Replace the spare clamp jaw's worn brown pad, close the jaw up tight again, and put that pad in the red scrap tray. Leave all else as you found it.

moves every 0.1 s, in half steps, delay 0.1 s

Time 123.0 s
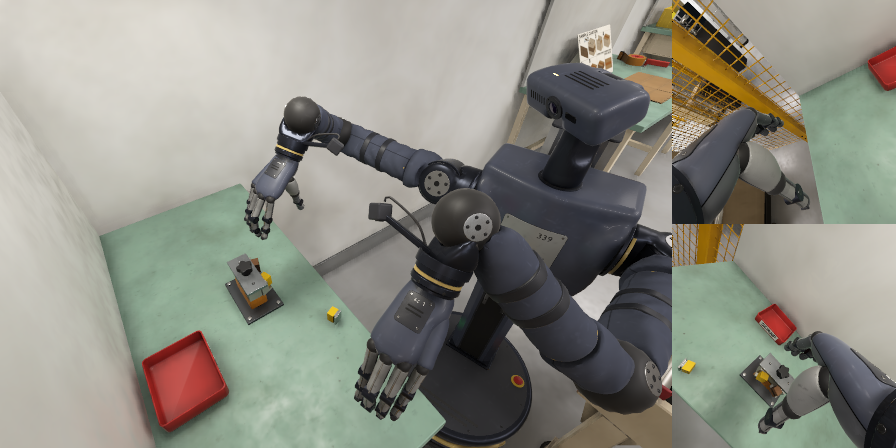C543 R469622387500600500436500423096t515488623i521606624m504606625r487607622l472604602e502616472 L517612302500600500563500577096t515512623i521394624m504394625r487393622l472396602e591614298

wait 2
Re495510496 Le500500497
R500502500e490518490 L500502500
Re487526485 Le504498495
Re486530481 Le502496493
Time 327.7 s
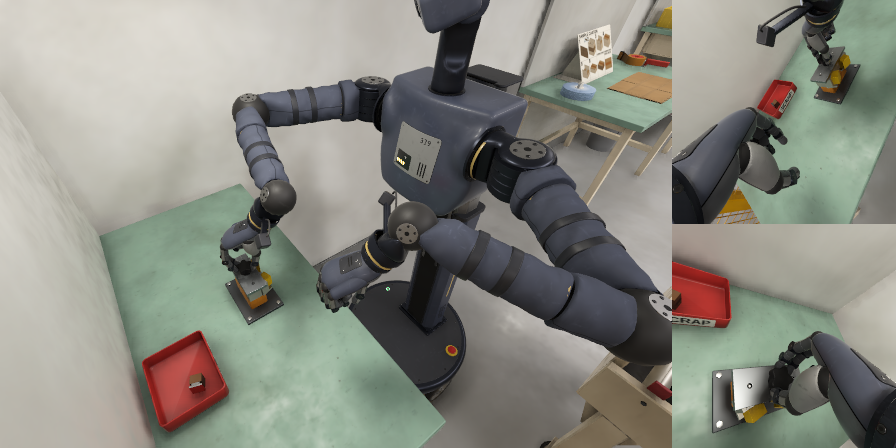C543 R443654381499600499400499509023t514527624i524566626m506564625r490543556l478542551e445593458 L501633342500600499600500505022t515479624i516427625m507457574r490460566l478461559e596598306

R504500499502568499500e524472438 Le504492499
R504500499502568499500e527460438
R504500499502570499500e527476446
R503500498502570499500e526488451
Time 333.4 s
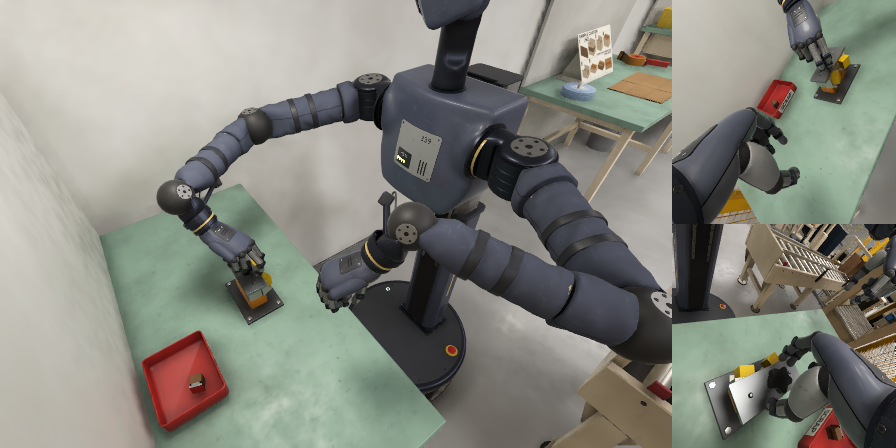C543 R444654382501600499595499468055t515512624i524582625m506582625r490540566l479539559e445602459 L501633343500600499600500505022t515479624i516427625m507457574r490460566l478461559e596597306

hold
hold
Rt500505500i500495500m500495500
hold
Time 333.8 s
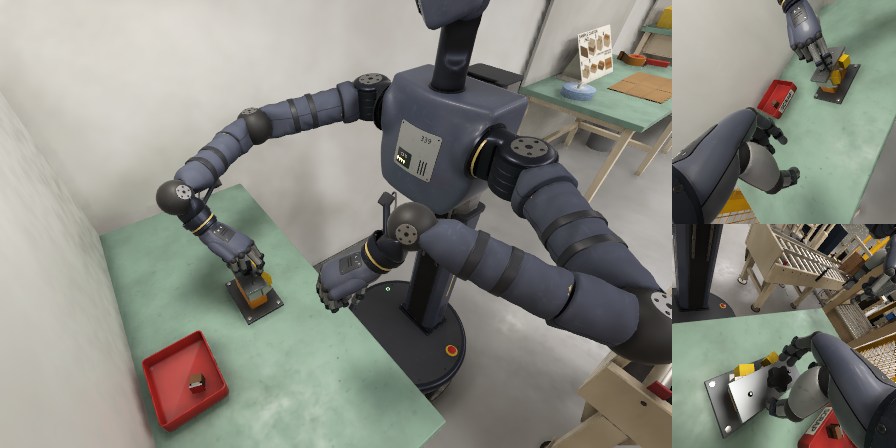C543 R444654381500600500595500468055t515512624i524582625m506582625r490540566l479539559e445602458 L501633342500600499600500505022t515479624i516427625m507457574r490460566l478461559e596597306

Rt500505500i500495500m500495500
Rt500504500i500495500m500495500
Rt500504500i500495500m500495500
Ri500495500m500495500
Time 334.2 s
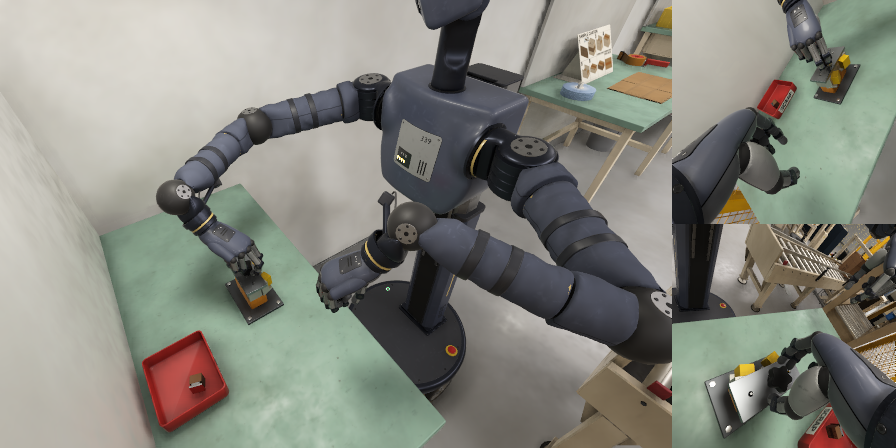C543 R444654381500600500595500468042t515518624i524575625m506575625r490540566l479539559e446602458 L501633342500600499600500505022t515479624i516427625m507457574r490460566l478461559e596597306

Rt500504500i500495500m500495500
Ri500495500m500495500
Rt500504500i500495500m500495500
Rt500504500i500501500m500495500
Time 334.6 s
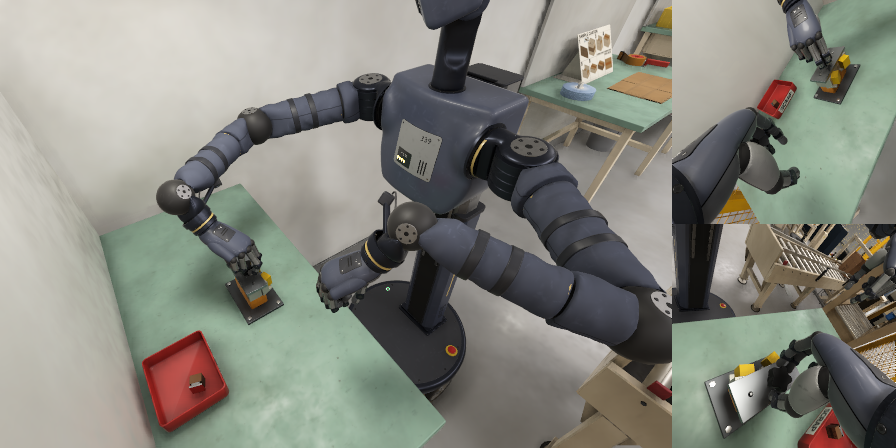C543 R444654381500600500595500468033t515522624i524570626m506569625r490540566l479539559e445602458 L501633342500600499600500505022t515479624i516427625m507457574r490460566l478461559e596597306

Rt500504500i500501500m500495500
Rt500504500m500498500
Rt500501500m500501500
Rt500504499i499496499m500497499
Rt501509498i499493499m500494498r500500497l500500497
Rt501513497i499492498m500492497l501500497
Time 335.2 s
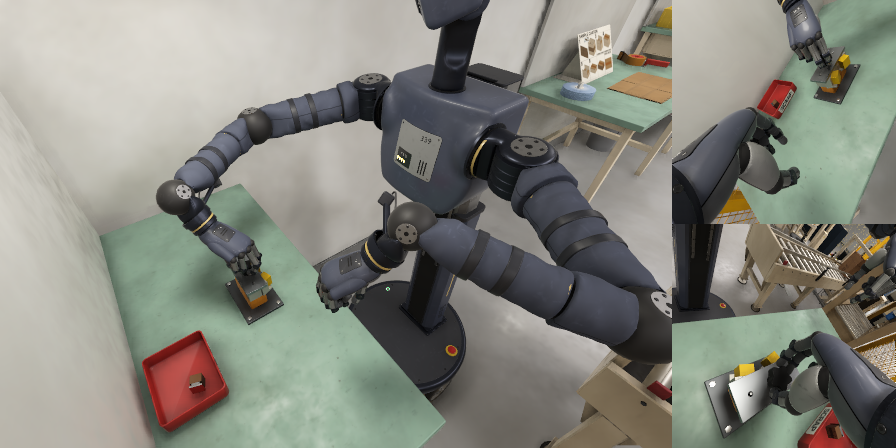C543 R444654381500600500595500468027t515526624i524571625m506566626r490540566l479539559e445602458 L501633342500600499600500505022t515479624i516427625m507457574r490460566l478461559e596597306

Rr500500497
Rt501513497i499492499m500493498r500500497l501501498
Rl500500498
Rr500500497l500500498
Rr500500497l500500498
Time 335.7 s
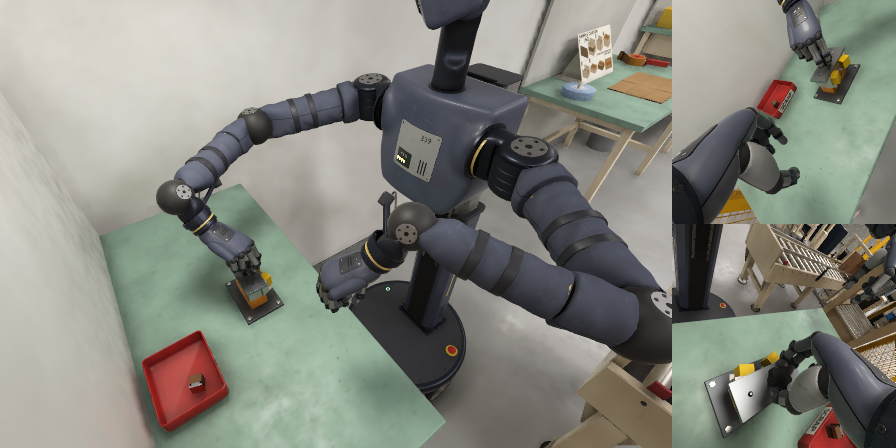C543 R444654381500600500595500468025t515527624i524569626m506565625r490540561l479540555e445602458 L501633342500600499600500505022t515479624i516427625m507457574r490460566l478461559e596597306

R501500502500506500500
R501500502500530500500i499493498r500501497l500501498e490494534
R501500502500554500500
R501500502500566500500
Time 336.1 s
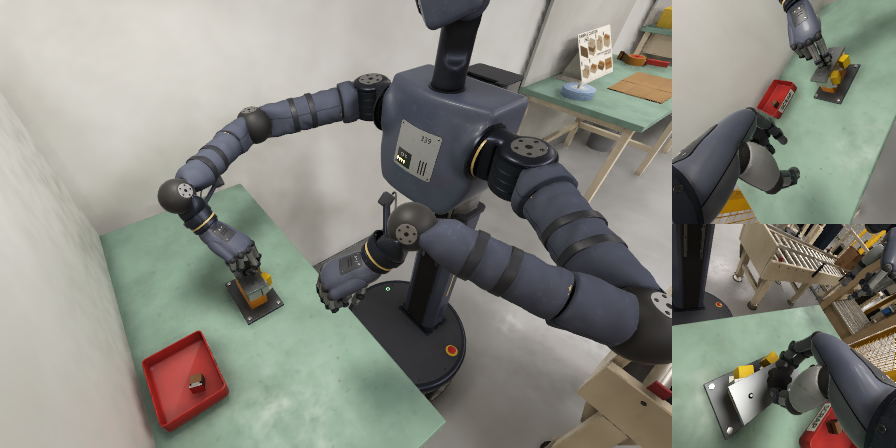C543 R444654381500600500593500464025t515527624i524569626m506564625r490540559l479540553e445601461 L501633342500600500600500505022t515479624i516427625m507457574r490460566l478461559e596597306

R501500502500568500500t502515496i499492498m500493497r499501499l500501499
R501500502500568500500t503517495i498491498m500492497e493488562
R501500502498568501500t503519494i498490497m500491496r499501499l500501499
R501500502498568501500r500502499
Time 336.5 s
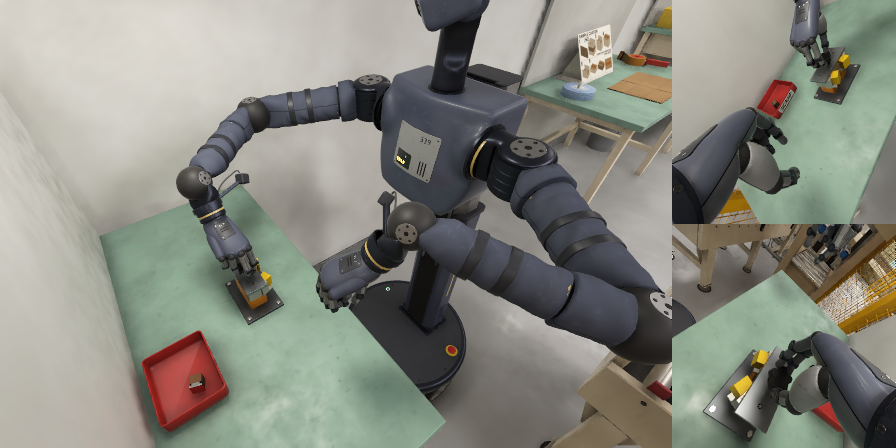C543 R444654381500600500562500421024t514527624i524568625m506564625r490542557l478541551e443600475 L501633342500600499600500505022t515479624i516427625m507457574r490460566l478461559e596597306

R501498502499568498500e498468541
R503498500499568498500
R503500500500568500500
R503500500500568500500
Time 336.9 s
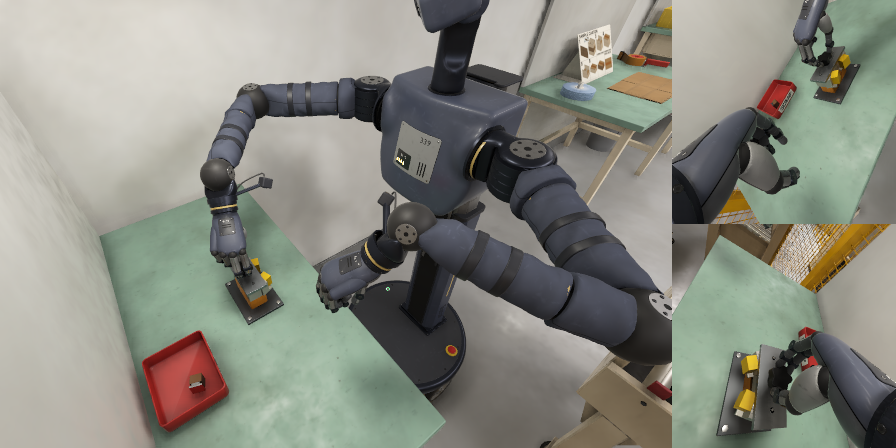C543 R444654381500600500516500401024t514528624i524568625m506564625r490543556l478542551e442594483 L501633342500600499600500505022t515479624i516427625m507457574r490460566l478461559e596598306

R503500500500570500500
R503500500500570500500
R503500500501568502500
R502500499501568502500
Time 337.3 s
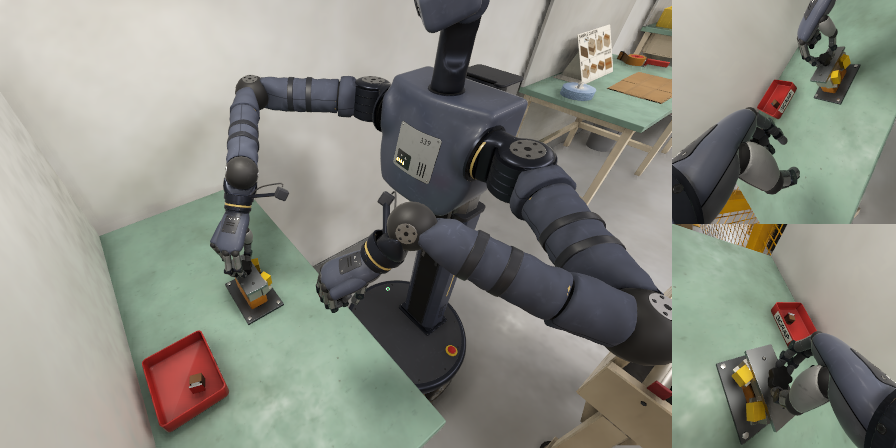C543 R443654381500600500466500406023t514528624i524568625m506564625r490543556l478542551e442590483 L501633342500600499600500505022t515479624i516427625m507457574r490460566l478461559e596598306

R502500499500568500500
R502500499500568500500
R502500499501570502500t504518495
R502500499501570502500
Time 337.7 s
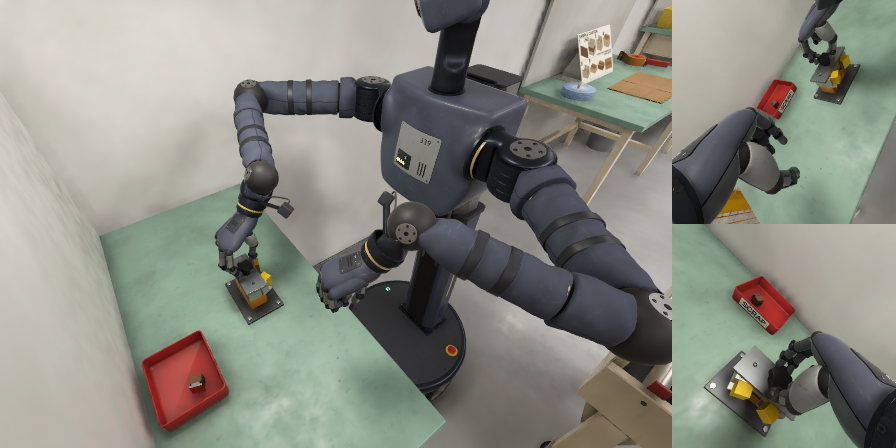C543 R443654381501600499426500433023t514528624i524568625m506564625r490543556l478542551e442591476 L501633343500600499600500505022t515479624i516427625m507457574r490460566l478461559e596598306

R502500499501568502500e507502438
R503500498501568502500 L502500499
R502500496500568500500
R502498496500568500500e516510437
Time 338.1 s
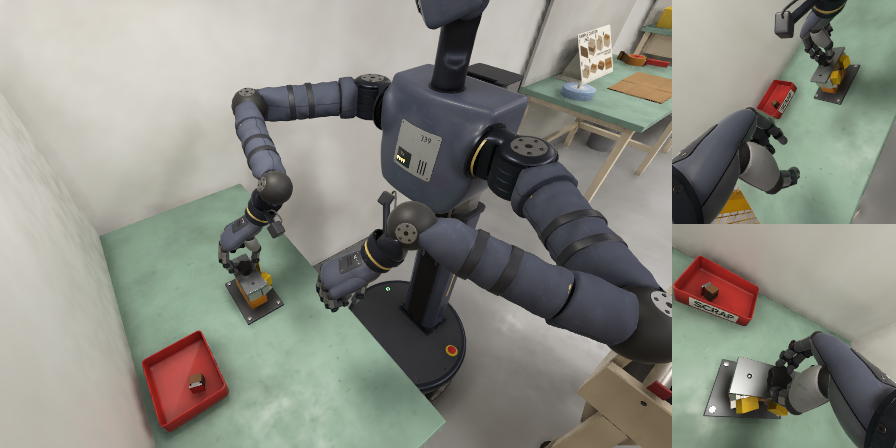C543 R443654381500600500404500471023t516528624i524568625m506564625r490543556l478542551e444592464 L501633343500600499600500505022t515479624i516427625m507457574r490460566l478461559e596596306

R502500496502570499500
R500500497503570500500e520494436
R502500499503568500500e522472439 Le502502499
R500500497501568502500e526460441
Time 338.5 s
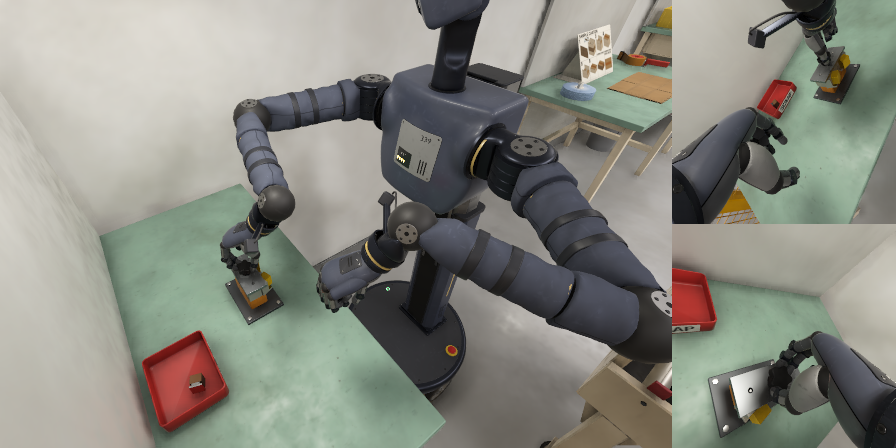C543 R443654382500600500404500528023t515528624i524568625m506564625r490543556l478542551e447594452 L501633342500600499600500505022t515479624i516427625m507457574r490460566l478461559e596597306

R500498497500568500500e527468446
R499498498500570500500e526480451 L498500501
R499500498500564500500e524486458
R499500498500538500500
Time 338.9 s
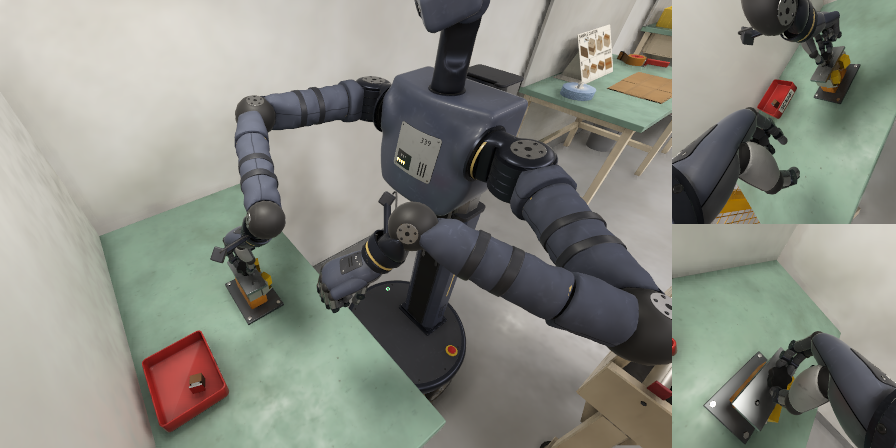C543 R443654382500600500425500566023t516528624i524568625m506564625r490543556l478542551e452587441 L501633342500600499600500505022t515479624i516427625m507457574r490460566l478461559e596597306

hold
hold
hold
Rt501513496i499493498m500494498
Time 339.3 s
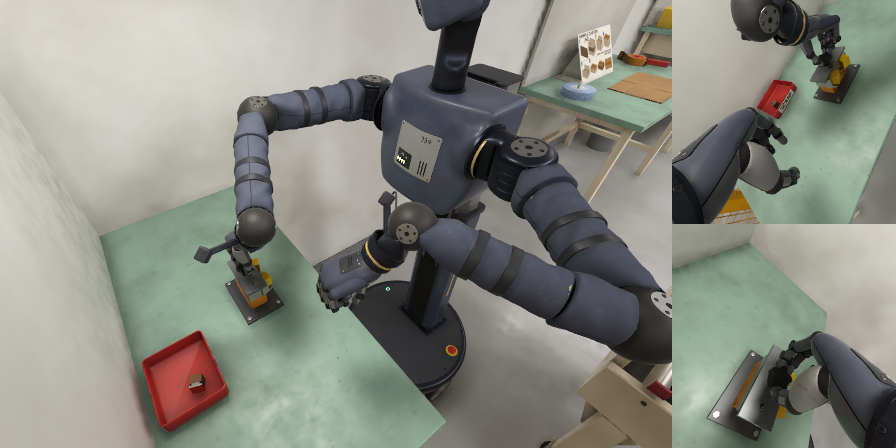C543 R443654382500600500442500581023t515528624i524568625m506564625r490543556l478542551e454586438 L501633343500600499600500505022t515479624i516427625m507457574r490460566l478461559e596597306

R499502498t500504499i500498499m500498499
Rt500499500i500501500m500501500
Rt500498500i500502500m500502500
Rt500497500i500503500m500504500
Rt500496500i500504500m500506500
Rt500487500i500514500m501517500r500500503l500499501
Ri499511500m501519500r500498506l501498505
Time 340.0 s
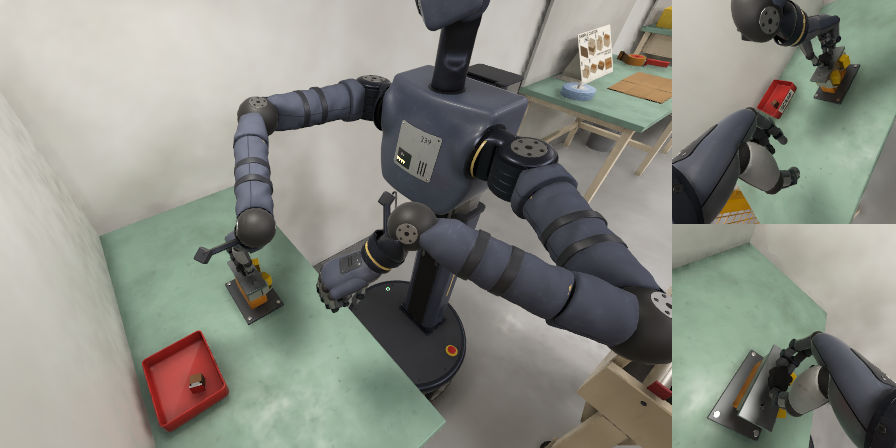C543 R443654382500600500442500581031t515524624i525572625m505568625r490543556l478542551e454587438 L501633342500600499600500505022t515479624i516427625m507457574r490460566l478461559e596597306

Ri499506500m501511500r500496505l500498504
Rm500502500r500498505l501499506
R501500502500482500500r500501503l500499504
R500500500500442500500r500501503l501499504
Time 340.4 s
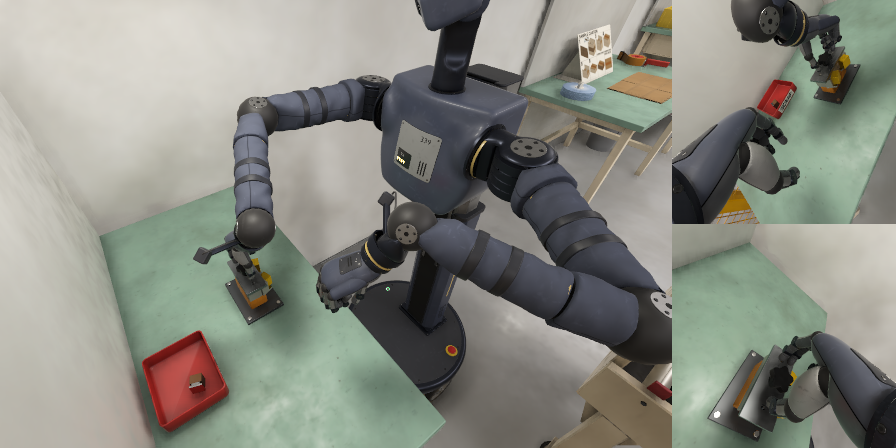C543 R443654381500600500442500581055t515513624i524582625m506584625r490540562l478540556e454587438 L501633342500600499600500505022t515479624i516427625m507457574r490460566l478461559e596597306

R498500501500412500500m500499500r500500502l500500502e478466548
R500498503500400500500
R502498503500398500500r500499501
R501500502500398500500e475478575
